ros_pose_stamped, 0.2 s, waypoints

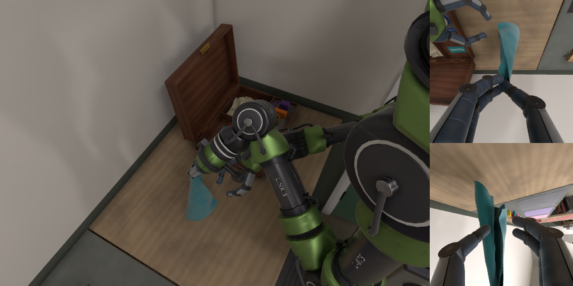R 389 54 186, 32 75 -57, -92 39 0, 36, tips 0 -27 146, 12 26 147, -12 26 146. L 431 119 355, 49 -13 -86, 18 98 -4, 0, tips 0 5 147, 12 -5 147, -12 -5 149. Base. Camera 173 450 983, 32 -52 -79, -87 -49 -3
right_pose: {position: {x: 0.3886, y: 0.0537, z: 0.1861}, orientation: {x: -0.488, y: 0.740, z: 0.255, w: 0.387}}
right_gripper: {position: 0.0365}
right_thumb: {thumb_x: 0.0000, thumb_y: -0.0273, thumb_z: 0.1457}
right_index: {index_x: 0.0115, index_y: 0.0265, index_z: 0.1467}
right_middle: {middle_x: -0.0115, middle_y: 0.0261, middle_z: 0.1463}
left_pose: {position: {x: 0.4314, y: 0.1191, z: 0.3545}, orientation: {x: 0.083, y: 0.962, z: -0.045, w: 0.256}}
left_gripper: {position: 0.0000}
left_thumb: {thumb_x: 0.0000, thumb_y: 0.0055, thumb_z: 0.1468}
left_index: {index_x: 0.0115, index_y: -0.0048, index_z: 0.1472}
left_middle: {middle_x: -0.0115, middle_y: -0.0046, middle_z: 0.1486}
base: {forward: 0.0000, left: 0.0000, turn_left: 0.000}

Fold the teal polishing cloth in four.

right_pose: {position: {x: 0.3915, y: 0.0609, z: 0.1810}, orientation: {x: -0.488, y: 0.740, z: 0.255, w: 0.387}}
right_gripper: {position: 0.0300}
right_thumb: {thumb_x: 0.0000, thumb_y: -0.0243, thumb_z: 0.1452}
right_index: {index_x: 0.0115, index_y: 0.0245, index_z: 0.1467}
right_middle: {middle_x: -0.0115, middle_y: 0.0236, middle_z: 0.1463}
left_pose: {position: {x: 0.4311, y: 0.1191, z: 0.3546}, orientation: {x: 0.083, y: 0.962, z: -0.045, w: 0.256}}
left_gripper: {position: 0.0002}
left_thumb: {thumb_x: 0.0000, thumb_y: -0.0016, thumb_z: 0.1438}
left_index: {index_x: 0.0115, index_y: -0.0006, index_z: 0.1455}
left_middle: {middle_x: -0.0115, middle_y: 0.0029, middle_z: 0.1454}
